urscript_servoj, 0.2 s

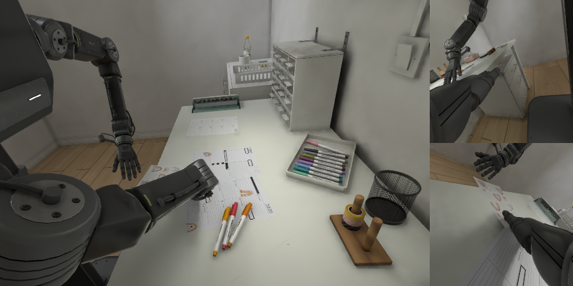R joints 58 11 -101 69 109 -41 -72, 401 91 723, -4 8 -100, -35 93 9, 24, tips 47 87 63, 22 119 84, 3 129 85, -15 122 82, -33 101 74. L joints -16 81 -67 112 17 22 20, 121 240 718, -13 -37 -92, -55 80 -24, 25, tips 47 -87 62, 22 -120 81, 4 -129 86, -14 -121 82, -34 -104 70. Torso joints 734. Camera 530 -374 1198, -8 85 -51, 99 2 -10
servoj([1.0096, 0.1841, -1.7564, 1.1985, 1.9024, -0.7159, -1.2545]) # right
rq_move(179) # right
set_thumb([0.047, 0.087, 0.063]) # right
set_index([0.022, 0.119, 0.084]) # right
set_middle([0.003, 0.129, 0.085]) # right
set_ring([-0.015, 0.122, 0.082]) # right
set_little([-0.033, 0.101, 0.074]) # right
servoj([-0.2758, 1.4055, -1.1693, 1.9490, 0.2880, 0.3875, 0.3504]) # left
rq_move(177) # left
set_thumb([0.047, -0.087, 0.062]) # left
set_index([0.022, -0.120, 0.081]) # left
set_middle([0.004, -0.129, 0.086]) # left
set_ring([-0.014, -0.121, 0.082]) # left
set_little([-0.034, -0.104, 0.070]) # left
set_torso([0.734])

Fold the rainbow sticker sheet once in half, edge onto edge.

servoj([1.0082, 0.1804, -1.7562, 1.1923, 1.9020, -0.7176, -1.2566]) # right
rq_move(180) # right
set_index([0.023, 0.121, 0.081]) # right
set_middle([0.004, 0.129, 0.086]) # right
set_little([-0.033, 0.103, 0.072]) # right
servoj([-0.1766, 1.3348, -1.2174, 1.8688, 0.1815, 0.3817, 0.4738]) # left
rq_move(175) # left
set_middle([0.004, -0.129, 0.085]) # left
set_little([-0.034, -0.104, 0.071]) # left
